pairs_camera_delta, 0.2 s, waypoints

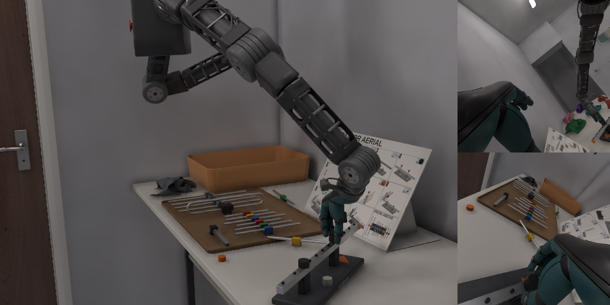R 257 202 1390, 2 98 21, -21 -20 96, 35, tips 15 22 125, 24 72 126, 6 72 126, -10 40 66. L 135 -277 1957, 37 80 -46, -31 58 75, 96, tips 15 12 123, 21 -106 124, 4 -106 125, -13 -107 122. Base. Camera 579, -4 -98 -20

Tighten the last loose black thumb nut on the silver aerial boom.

R: position x=+1 y=+1 z=+0 rotation rx=+0.0 ry=+0.2 rz=+0.0 grip=-1 thumb thumb_x=+0 thumb_y=+0 thumb_z=+0 index index_x=+0 index_y=+1 index_z=+0 middle middle_x=+0 middle_y=+0 middle_z=+0 ring ring_x=+0 ring_y=+1 ring_z=-1 | L: position x=+0 y=+1 z=+0 | base forward=+0 left=+0 turn_left=+0.0
